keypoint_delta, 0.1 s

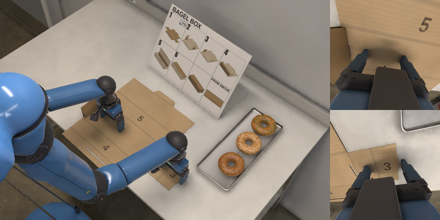R 34 1341 691, -3 100 3, 73 4 -68, 89. L -209 1341 919, 0 100 0, 74 0 -68, 94. Base. Camera 1356, 0 81 59, 100 0 0

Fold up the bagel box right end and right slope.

R501501501500500499500501499 L499507501496500501503501495 B500500500
